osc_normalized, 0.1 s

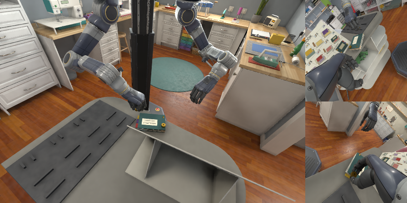R 410 -104 78, -1 0 -100, 22 98 0, 13, tips 14 31 124, 23 60 125, 6 58 125, -10 43 56, -22 42 51. L 404 230 104, 0 0 -100, -37 93 0, 41, tips 15 -19 124, 21 -75 125, 4 -74 125, -12 -75 121, -28 -76 109. Base. Camera 901 -167 597, -70 20 -69, 21 97 7

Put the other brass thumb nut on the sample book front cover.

[0.047, 0.140, -0.004, -0.002, -0.001, -0.065, 1.00, 0.000, 0.000, 0.000, 0.000, 0.000, 0.000, 0.000, 0.000, 0.000, 0.000, 0.000, 0.000, 0.000, 0.000, 0.000, 0.001, 0.002, -0.001, 0.000, 0.000, 0.000, 0.16, 0.000, 0.000, 0.000, 0.000, 0.000, 0.000, 0.000, 0.000, 0.000, 0.000, 0.000, 0.000, 0.000, 0.000, 0.000, 0.000, 0.000, 0.000]
